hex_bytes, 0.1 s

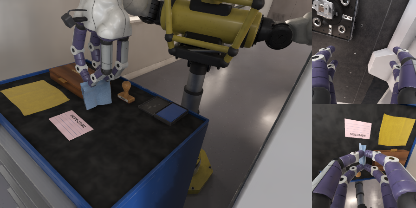R -150 292 592, -16 98 11, -79 -19 58, 0, tips 30 -10 236, 29 13 236, -29 11 236, -29 -13 236. L 902 283 401, 0 100 0, -91 0 41, 202, tips 29 117 235, 29 -117 234, -29 -117 234, -29 117 234. Camera 417, 6 54 84, 99 -10 0

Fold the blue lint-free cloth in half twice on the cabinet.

800800800800800800FFF800800800800800800800800800800800800800800800800800800000800800800800800800800800800800800800
